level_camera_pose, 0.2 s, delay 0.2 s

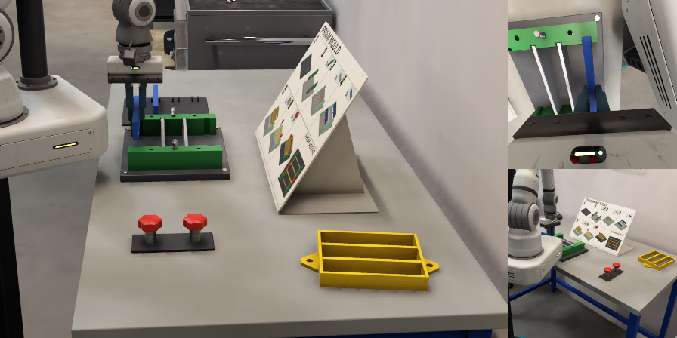R -233 596 1679, -1 100 -2, -99 -1 -10, 12. Base. Camera 693, 1 39 92, 100 -2 0
R442649670499600498401499490012 B500500500

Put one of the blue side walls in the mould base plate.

R443652671499600498401499490000 B502500500
